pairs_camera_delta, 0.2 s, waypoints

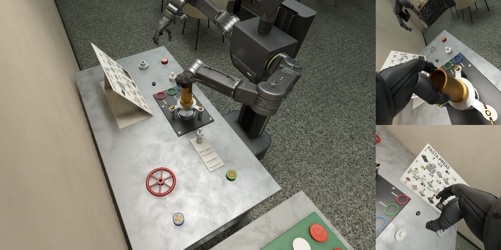R -127 -438 1109, 0 60 80, -88 38 -29, 58, tips 12 4 105, 20 75 106, 5 75 106, -8 34 55, -18 33 50. L -9 -178 1026, 2 60 80, 54 67 -51, 48, tips 12 -9 104, 20 -71 105, 5 -69 105, -8 -36 47, -18 -35 43. Base. Camera 916, 0 -60 -80

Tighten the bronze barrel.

R: position x=+0 y=+0 z=+0 rotation rx=+0.1 ry=+0.0 rz=+0.0 grip=+1 index index_x=+0 index_y=+0 index_z=+0 middle middle_x=+0 middle_y=+0 middle_z=+0 ring ring_x=+0 ring_y=+0 ring_z=+0 little little_x=+0 little_y=+0 little_z=+0 | L: position x=+0 y=+1 z=+1 rotation rx=+0.0 ry=+8.0 rz=+10.5 grip=-15 thumb thumb_x=-1 thumb_y=-20 thumb_z=-3 index index_x=-1 index_y=+12 index_z=-1 middle middle_x=+0 middle_y=+13 middle_z=-3 ring ring_x=+0 ring_y=+1 ring_z=+1 little little_x=+0 little_y=+0 little_z=+0 | base forward=+0 left=+0 turn_left=+0.0
